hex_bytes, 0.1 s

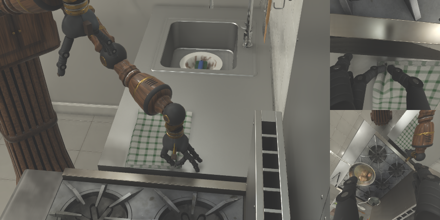R -238 642 985, 0 100 0, 80 0 60, 126, tips 0 -75 145, 23 74 147, 0 74 147, -23 74 147. L -10 1187 1115, 0 100 0, -99 0 15, 0, tips 0 14 143, 23 -80 144, 0 -5 144, -23 -85 143. Camera 1225, -3 64 77, 100 4 0

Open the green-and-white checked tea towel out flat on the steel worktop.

800800800800800800000800800800800800800800800800800800800800800800800800800CAF80082F8078007EB7F08007B280B8007E77E4
